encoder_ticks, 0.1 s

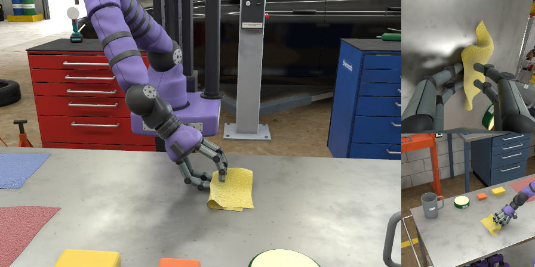R joints 28 48 40 114 34 24 -115, 525 194 874, 7 67 -74, 8 73 68, 19, tips 18 -17 146, 18 18 146, -18 18 147, -18 -16 146. Torso joints 529. Camera 1342 228 1305, -93 -8 -36, -8 100 0
2363,2596,2507,3340,2440,2324,739,19,18,-17,146,18,18,146,-18,18,147,-18,-16,146,529

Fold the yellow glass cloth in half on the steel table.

2329,2568,2475,3340,2428,2328,772,20,18,-18,147,18,18,146,-18,18,147,-18,-20,147,529
